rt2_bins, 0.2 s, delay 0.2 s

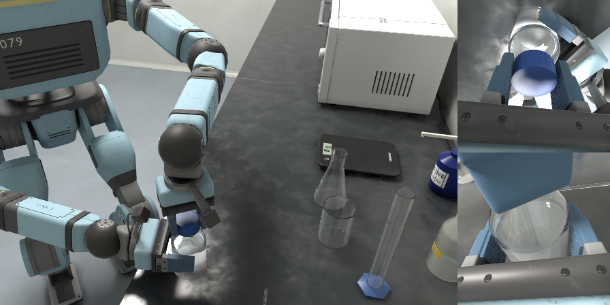R 792 101 60, 57 82 -9, 82 -57 0, 68. L 789 98 134, 0 0 -100, -22 -97 0, 45. Camera 1298 -131 686, -69 44 -58, 53 85 1

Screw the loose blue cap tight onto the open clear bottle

0 128 128 128 128 128 128 103 128 128 128 128 128 128 168
